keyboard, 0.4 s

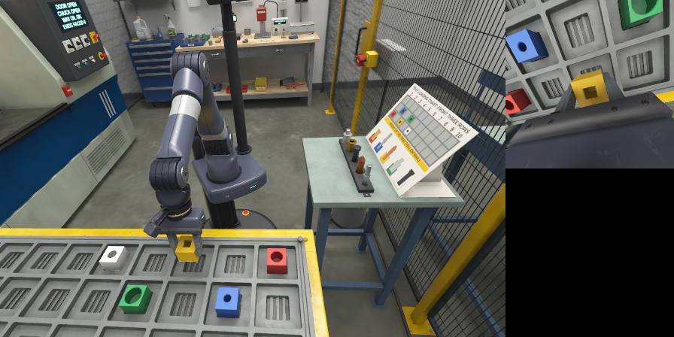R -211 551 382, 0 98 -20, -100 1 7, 50. Base. Camera 678, -5 61 79, 100 8 0

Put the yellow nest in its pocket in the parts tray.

> a3 f4 s1 x10
